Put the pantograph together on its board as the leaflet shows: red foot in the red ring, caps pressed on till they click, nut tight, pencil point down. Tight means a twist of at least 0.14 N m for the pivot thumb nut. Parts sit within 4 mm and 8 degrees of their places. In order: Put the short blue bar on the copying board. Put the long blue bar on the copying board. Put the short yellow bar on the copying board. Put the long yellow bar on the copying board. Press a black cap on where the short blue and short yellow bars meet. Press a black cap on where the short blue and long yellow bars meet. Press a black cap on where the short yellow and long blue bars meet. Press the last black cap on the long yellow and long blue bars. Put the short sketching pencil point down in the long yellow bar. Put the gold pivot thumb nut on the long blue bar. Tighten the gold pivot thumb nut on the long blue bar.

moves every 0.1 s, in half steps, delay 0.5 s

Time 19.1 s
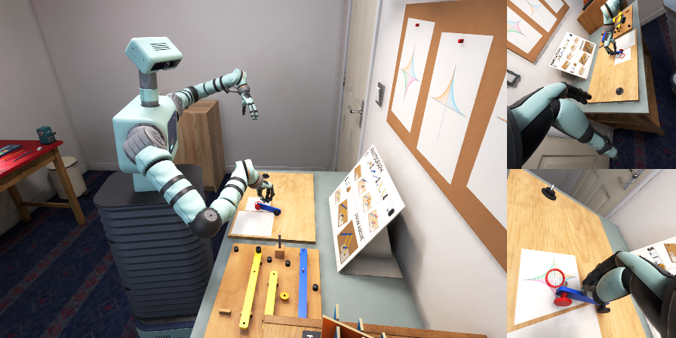C528 R500672502499600500582501557000t512533604i518545605m504546605e454633419 L485616616500600501443500582080t513510603i518411604m503410605e406594652

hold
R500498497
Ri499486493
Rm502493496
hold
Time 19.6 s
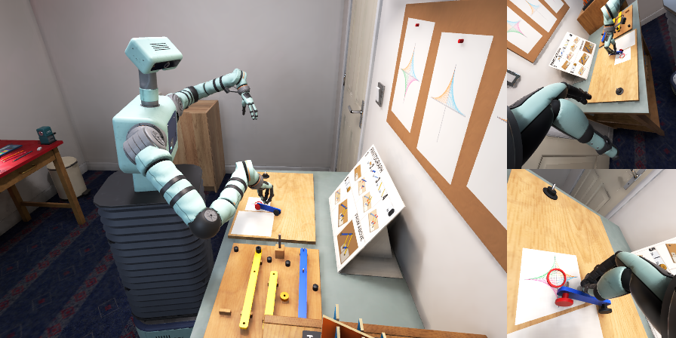C528 R500672501499600500582501557000t511538603i518542605m503542604e454633418 L485616616500600501443500582080t513510603i518411604m503410605e406594652

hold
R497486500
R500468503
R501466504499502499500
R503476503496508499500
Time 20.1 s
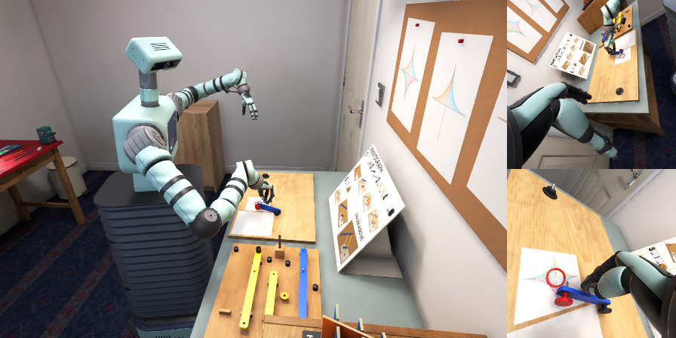C528 R501672501499600500582501557000t510541602i517539604m503542605e454633418 L485616616500600501443500582080t513510603i518411604m503410605e406594652

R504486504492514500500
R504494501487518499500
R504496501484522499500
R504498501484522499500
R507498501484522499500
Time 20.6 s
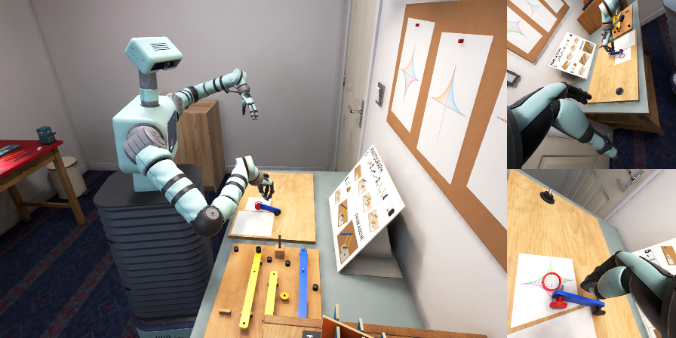C528 R501667502500600499583501556000t511541602i518539604m504543605e456631419 L485616616500600501443500582080t513510603i518411604m503410605e406594652

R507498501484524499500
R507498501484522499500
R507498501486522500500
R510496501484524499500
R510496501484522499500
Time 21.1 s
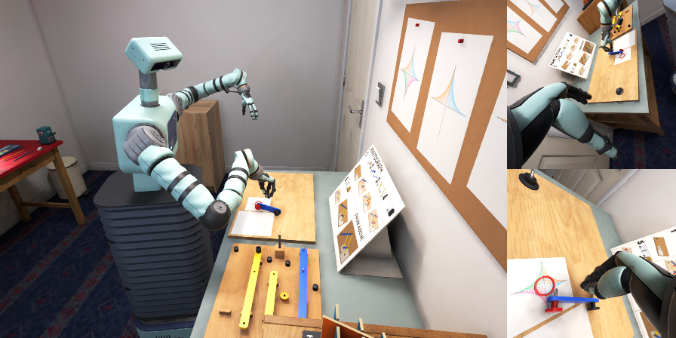C528 R503666503499599486592506539000t511541602i518539604m504543605e462632429 L485616616500600501443500582080t513510603i518411604m503410605e406594652

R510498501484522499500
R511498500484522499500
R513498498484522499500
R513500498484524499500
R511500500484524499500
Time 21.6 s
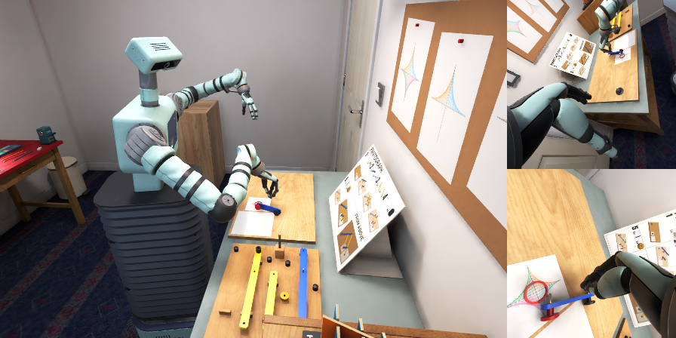C528 R505666503495596474598510518000t511541602i518539604m504543605e465633438 L485616616500600501443500582080t513510603i518411604m503410605e406594652

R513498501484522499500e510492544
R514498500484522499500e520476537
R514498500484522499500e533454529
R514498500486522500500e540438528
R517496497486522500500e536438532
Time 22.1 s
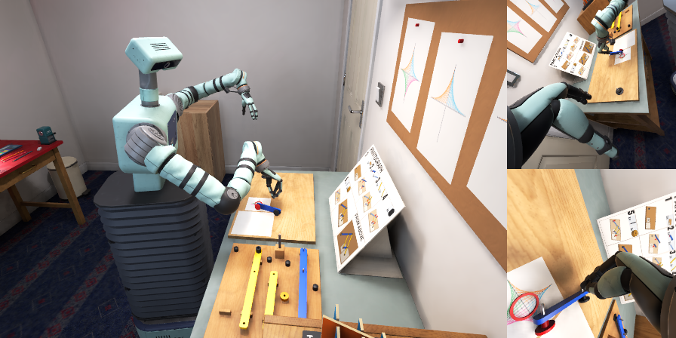C528 R510667503487591461599510492000t511541602i518539604m504543605e467635453 L485616616500600501443500582080t513510603i518411604m503410605e406594652

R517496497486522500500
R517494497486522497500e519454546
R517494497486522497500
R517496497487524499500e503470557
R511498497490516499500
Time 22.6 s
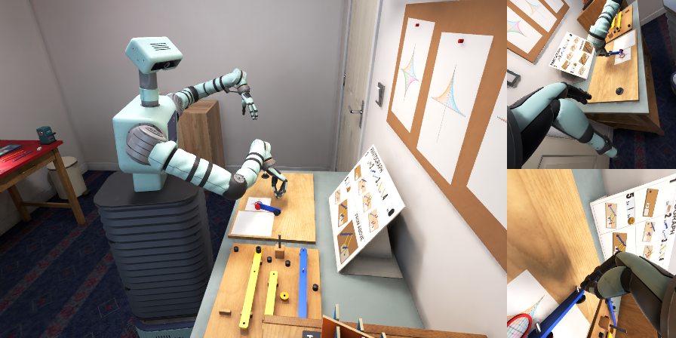C528 R514667503479585452596508472000t511541602i518539604m504543605e474626460 L485616617500600501443500582080t513510603i518411604m503410605e406594652

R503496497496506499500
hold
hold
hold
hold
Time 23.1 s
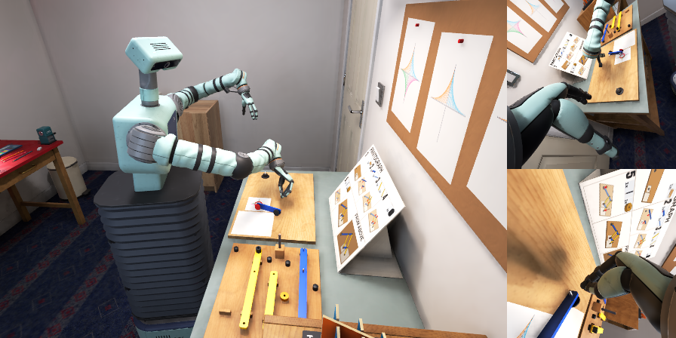C528 R519667502468578446587501451000t511541602i518539604m504543605e478614473 L485616617500600501443500582080t513510603i518411604m503410605e406594652

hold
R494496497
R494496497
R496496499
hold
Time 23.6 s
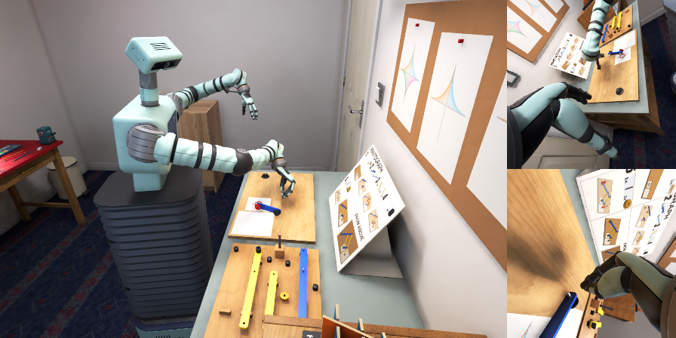C528 R520667502467577445586500448000t511541602i518539604m504543605e478613475 L485616616500600501443500582080t513510603i518411604m503410605e406594652

hold
Rt504517492i498488494m500493497
Rt503510496i499497499m500491493
Rt502489503i500517504m501489483
Rt501470505i498537503m502489469
Rt499453501i497540500m503495463
Rt498462498i496532496m501503474
Rt501476496i496518495m500504488
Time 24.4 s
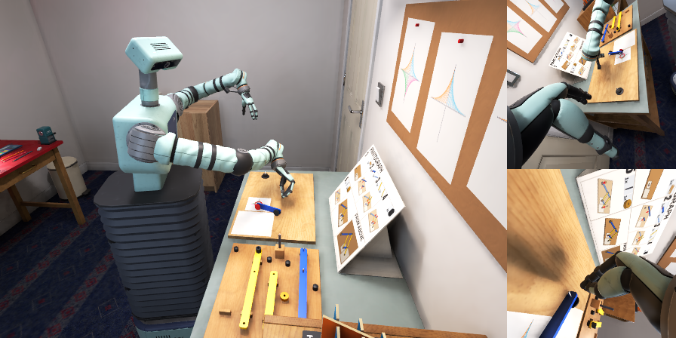C528 R519667502467577445586500448000t511541603i518540605m503542605e478613475 L485616617500600501443500582080t513510603i518411604m503410605e406594652

Rt502488497
hold
hold
hold
hold
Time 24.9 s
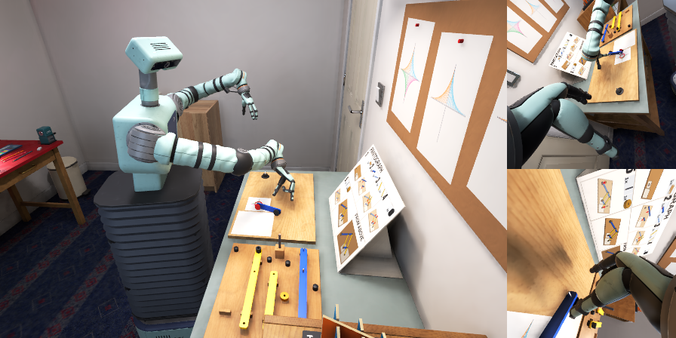C528 R519667502467577445586500448048t511498606i515582606m506536565e478613475 L485616616500600501443500582080t513510603i518411604m503410605e406594652

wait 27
R494504492t500506501i500499500e501500496
R491512486t500512501i500493500
R490512485t500515501i500489500e501502490
R490512485t500513500
R489514486t500512500i500491499e501502493
R489514486t500513500i500489500
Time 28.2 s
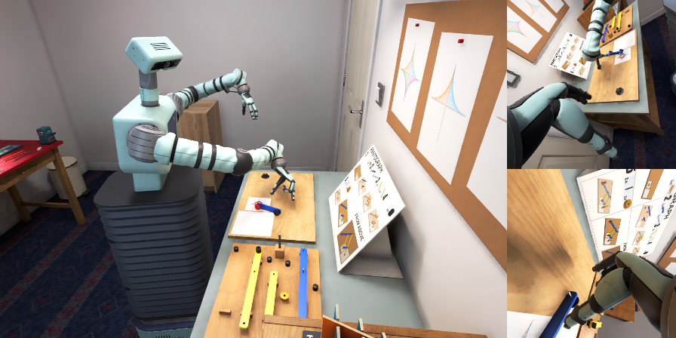C528 R519667502467577445586500448058t513490603i513585605m505536563e478613475 L485616617500600501443500582080t513510603i518411604m503410605e406594652

R490512485t500512500i500488500e501500493
R491512486t500509500i500488500
R493506490t500507500i500495500
Rt500502500i500496500
Rt500499500
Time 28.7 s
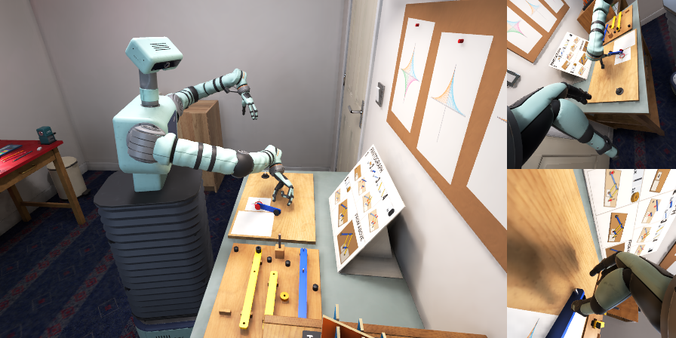C528 R517672499467577445586500449031t513510605i513570605m505536563e479613471 L485616616500600501443500582080t513510603i518411604m503410605e406594652

Rt500504499i501493499m500500498
Rt500502500i500499500m500501500
R497500494t500504499i500497499m500501500e503496503
R497504492t499500500i499502500m500500501
R496504490e501496501
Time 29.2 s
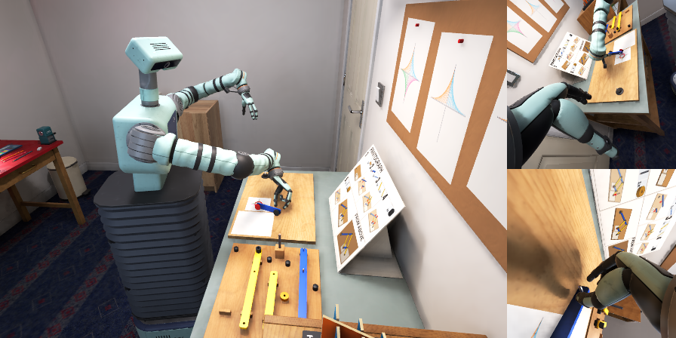C528 R516675496467577445586500449014t513521605i513558605m505536563e479613469 L485616616500600501443500582080t513510603i518411604m503410605e406594652

R496502490
R494502492500500500500t500499500e501494501
R494504492
hold
R497500497
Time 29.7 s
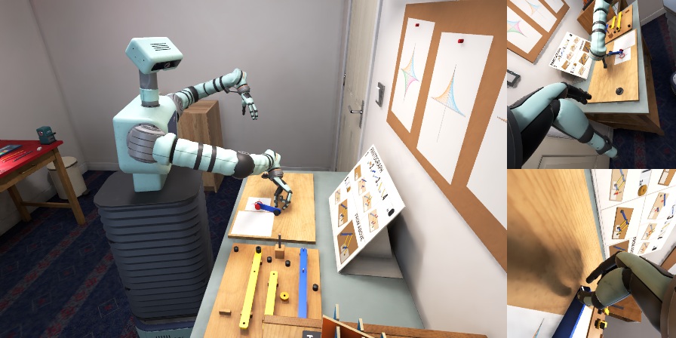C528 R516676495467577445586500449010t513523604i513555605m505537562e479613469 L485616616500600501443500582080t513510603i518411604m503410605e406594652

R497498497
hold
Rt500502500i500498500
Rt500504500i500496500
Rt500504500
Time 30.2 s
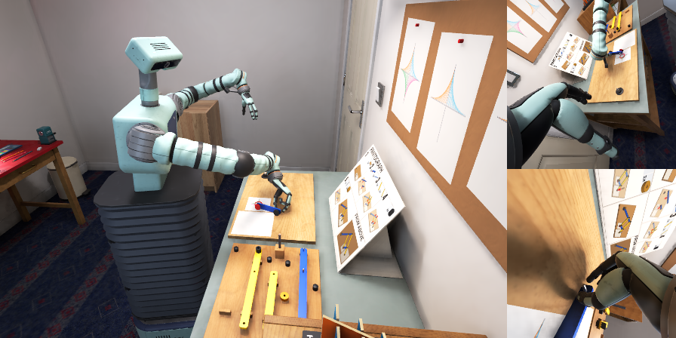C528 R515677494467577445586500449011t512522604i513556605m505536563e480611468 L485616616500600501443500582080t513510603i518411604m503410605e406594652

Rt500504500i500496500
Rt500503500i500496500
Rt500503500i500496500
Rt500503500i500496500
Rt500504500i501496500
Ri501495500
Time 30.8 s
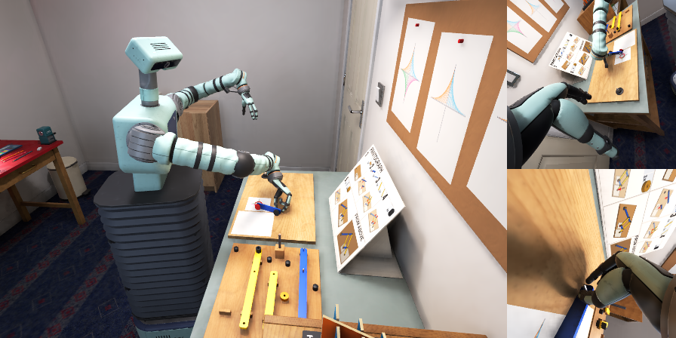C528 R515677494467577445586500449006t513526604i513553605m505536563e480612468 L485616616500600501443500582080t513510603i518411604m503410605e406594652

Rt500504500i501495500
Rt500501499i500498499
Rt501505498i501494497m500500498
Rt501506498i501494497m500500497
Rt501510498i501494498
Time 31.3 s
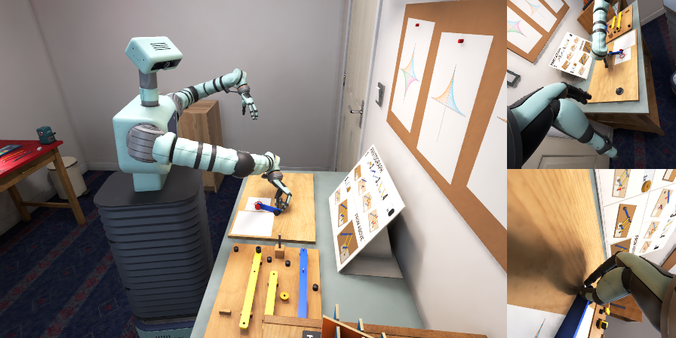C528 R515677494467577445586500449000t513530604i514547605m505536563e480612468 L485616616500600501443500582080t513510603i518411604m503410605e406594652

Rt501511497m500500497
Rt501510497m500500497
Rt500508499i500497499
R499496499m500500498
R501490504t501506499i500498499
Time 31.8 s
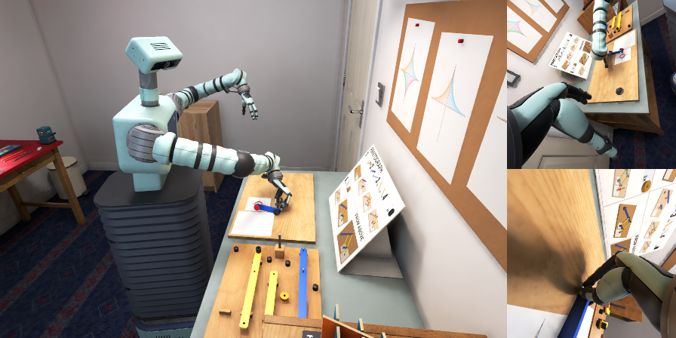C528 R515677494467577445586500449000t513530604i514542605m505536560e480612468 L485616616500600501443500582080t513510603i518411604m503410605e406594652

R504482510t501503499i500501500m500500501
R503480511t501502500i500501501m500500503e504484516
R502480510504500499500m500500504
R501478504511500494500t501506498i500498499m500500503e510472487
R500476497520500488500t501508498i501494498m500500501
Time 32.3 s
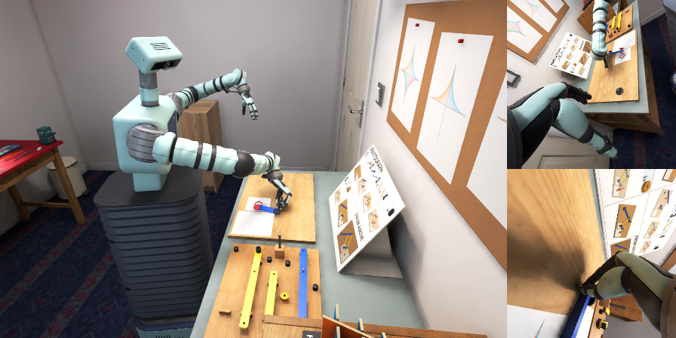C528 R515677494467577445586500449000t512535605i514540605m505536557e480611468 L485616616500600501443500582080t513510603i518411604m503410605e406594652

R499476496524500487500t501508497i501492497m500500498
R499474496524500487500m500500497
R497478497522500486500t501505498i501494498
R499484499522500486500t502507498i501494498m500500498
R497490497524500487500m500501498
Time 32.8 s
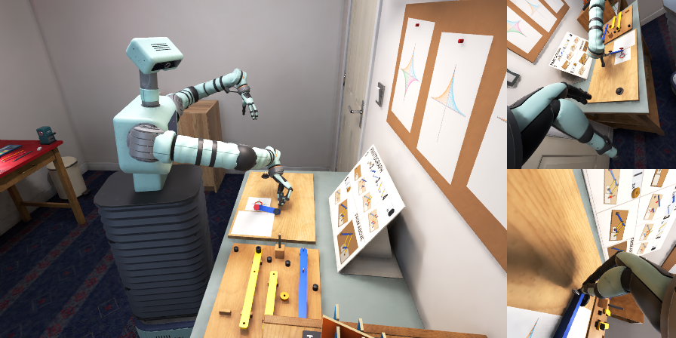C528 R517672497470581449586500449000t512536605i514543605m505536560e481606469 L485616617500600501443500582080t513510603i518411604m503410605e406594652

R494496494524500487500t502505498i501495498
R493498490524498487500t501503499i500498499m500500501e490518451
R493496487524498487500t501501500i500501500m500499503
R491496486525498486500m500499504
R489496486524498484500m500500504
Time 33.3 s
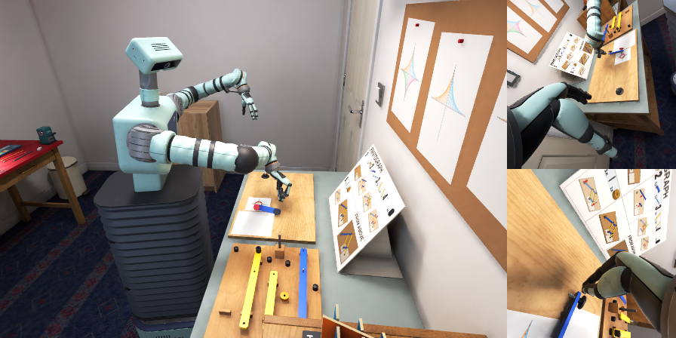C528 R517668497482593469586500449000t511537605i514542605m505536557e483601456 L485616617500600500443500582080t513510603i518411604m503410605e406594652

R487498482522500486500
R486500480524500487500
R484500479524498487500m500500501
R483500478524498487500
R483500478524498487500
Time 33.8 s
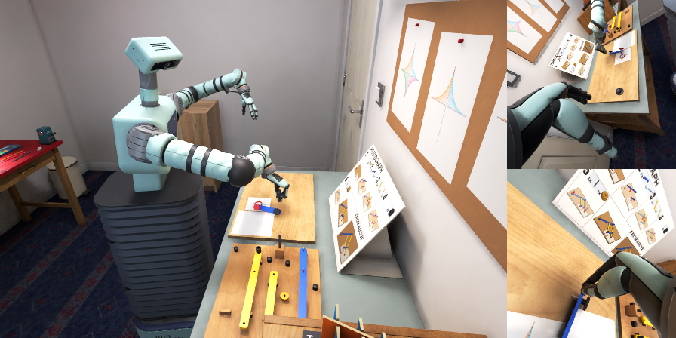C528 R516667495497600494587500451000t511534605i514541605m505536560e480604439 L485616616500600500443500582080t513510603i518411604m503410605e406594652

R483500478521498487500
R489500483514498491500
hold
hold
hold
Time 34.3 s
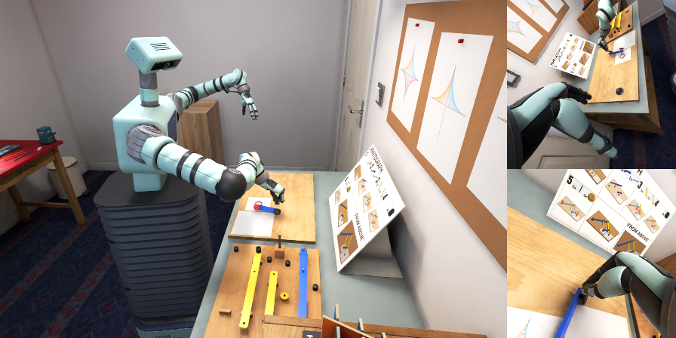C528 R513668491508599514588500452000t511534605i514541605m505536562e474607426 L485616616500600500443500582080t513510603i518411604m503410605e406594652

hold
hold
hold
hold
hold
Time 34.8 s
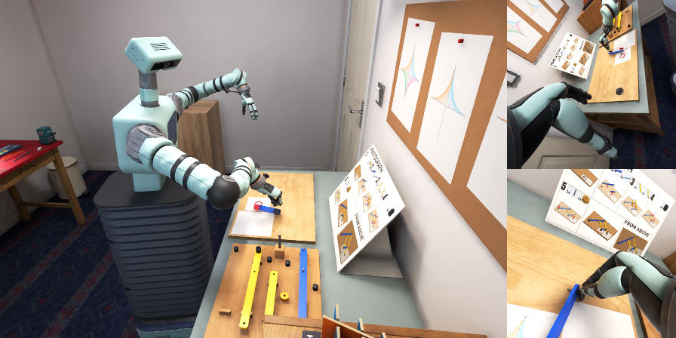C528 R511668489513597523588499453000t511534605i514541605m505536562e470608419 L485616616500600501443500582080t513510603i518411604m503410605e406594652

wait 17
Ri500499500
Rt501503499
Rt501504499i500498500
Rt501505498i500496499m500500499
hold
Rt501504499i500498499
Rt502506498i501495498m500500499
Rt502508498i501494498m500500498
Rt502508497i501493497m500500497
R503500497503498500500t502507498i501493498
R506502494510496498500t502505498i501495498m500500498
R507504493510496498500t502507498i501494498m500500498
